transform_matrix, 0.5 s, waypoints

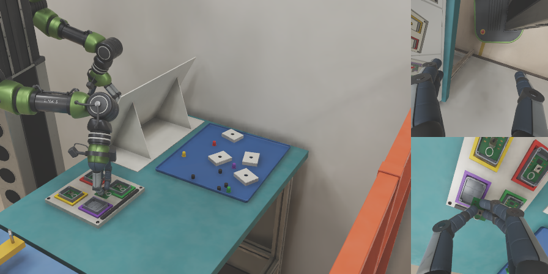R 320 -248 937, -7 2 -100, -22 97 4, 5, tips 0 -11 145, 12 8 146, -12 12 146. L 99 220 945, 12 -1 -99, -99 9 -12, 126, tips 0 75 145, 12 -74 147, -12 -74 147. Base. Camera 872 -1138 1695, -23 83 -50, 96 27 1
right matrix: -0.973 -0.222 -0.067 0.320 -0.224 0.974 0.023 -0.248 0.060 0.037 -0.998 0.937; gripper: 0.005; thumb: 0.000 -0.011 0.145; index: 0.012 0.008 0.146; middle: -0.012 0.012 0.146
left matrix: -0.087 -0.989 0.123 0.099 -0.996 0.087 -0.012 0.220 0.001 -0.123 -0.992 0.945; gripper: 0.126; thumb: 0.000 0.075 0.145; index: 0.012 -0.074 0.147; middle: -0.012 -0.074 0.147
base: 0.000 0.000 0.000

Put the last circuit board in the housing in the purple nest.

right matrix: -0.993 -0.102 -0.061 0.297 -0.104 0.994 0.023 -0.268 0.058 0.029 -0.998 0.915; gripper: 0.002; thumb: 0.000 -0.010 0.144; index: 0.012 0.009 0.146; middle: -0.012 0.009 0.145
left matrix: -0.087 -0.989 0.122 0.099 -0.996 0.087 -0.012 0.220 0.001 -0.122 -0.992 0.945
